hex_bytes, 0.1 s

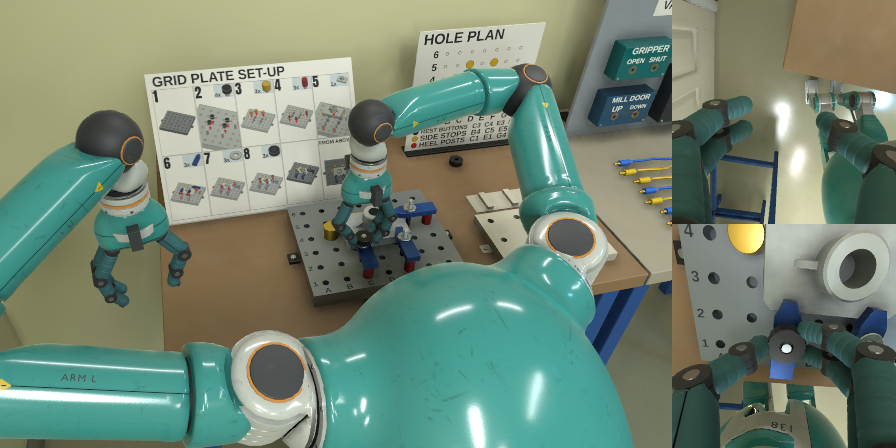R 71 697 785, 1 100 1, 92 -1 40, 23, tips 0 -20 144, 12 19 146, -12 21 146. L -245 599 560, 0 100 0, 92 0 40, 54, tips 0 36 145, 12 -34 146, -12 -35 146. Base. Camera 787, 2 65 76, 100 -3 0

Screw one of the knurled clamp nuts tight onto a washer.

8068017FF7FF806A7EEFD800800800800800800800800800800800800800800800929800800800800800800800800800800800800
